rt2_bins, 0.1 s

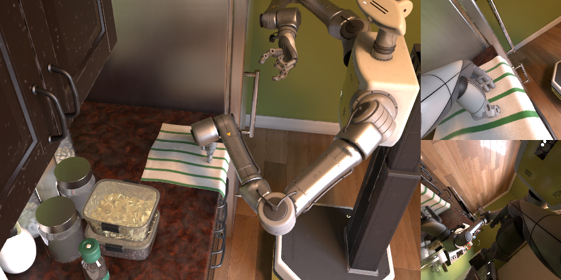R 398 -3 1217, 61 79 -6, -71 52 -48, 34, tips 13 16 134, 16 86 135, 7 47 81, -11 43 72. L 573 140 932, 0 -1 -100, -10 99 -1, 41, tips 14 -22 134, 25 -79 136, 6 -79 136, -11 -80 131. Camera 415 1296 2099, 10 -72 -69, -99 -14 1

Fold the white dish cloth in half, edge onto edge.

0 130 129 128 135 140 124 170 128 128 128 128 128 128 128 128 128 128 128 128 130 128 136 128 128 128 155 128 128 128 128 128 128 128 128 128 128 128 128
